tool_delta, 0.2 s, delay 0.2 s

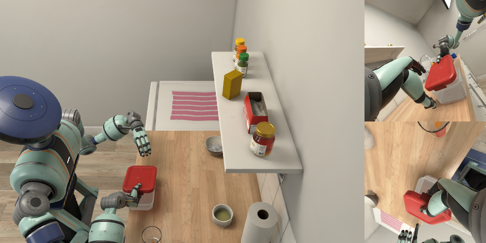R -189 1174 855, 29 14 95, 7 98 -16, 0, tips 16 38 124, 22 51 125, 4 52 124, -13 50 122. L -196 1189 1064, 25 70 -67, -26 71 65, 84, tips 15 2 124, 21 -96 125, 4 -96 125, -12 -97 122. Camera 1308, 0 68 74, 100 0 0

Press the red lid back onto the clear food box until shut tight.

R498500501500500500500t501515494i499492497m500497498r500497499 L501503503499500502501i500499500r500500500
